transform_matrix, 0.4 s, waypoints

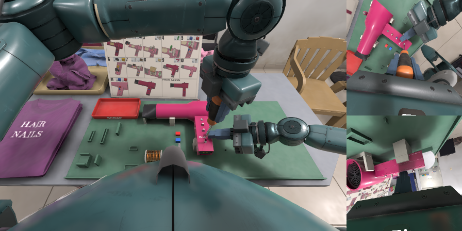R 354 -124 93, 24 86 -46, -96 27 0, 0. L 331 -102 237, 0 0 -100, -91 -42 0, 29. Base. Head 0 52. Camera 104 0 508, 62 0 -78, 0 -100 0
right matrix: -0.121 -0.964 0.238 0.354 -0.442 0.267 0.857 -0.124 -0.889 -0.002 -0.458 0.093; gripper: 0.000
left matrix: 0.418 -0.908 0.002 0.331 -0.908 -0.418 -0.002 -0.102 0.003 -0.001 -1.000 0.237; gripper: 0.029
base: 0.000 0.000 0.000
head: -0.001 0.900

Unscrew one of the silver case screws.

right matrix: -0.124 -0.964 0.236 0.354 -0.448 0.267 0.853 -0.125 -0.885 0.001 -0.465 0.090
left matrix: 0.606 -0.796 0.003 0.331 -0.796 -0.606 -0.001 -0.103 0.003 -0.002 -1.000 0.230; gripper: 0.000
